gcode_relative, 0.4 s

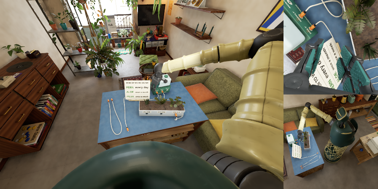R 732 -261 248, 22 0 -97, -64 75 -14, 40. Base. Head -11 48. Camera 128 -16 853, 66 -13 -74, -20 -98 0

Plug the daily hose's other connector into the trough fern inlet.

G91 G1 X-34.0 Y43.4 Z4.5 A-2.7 B0.4 C16.5 S44.4
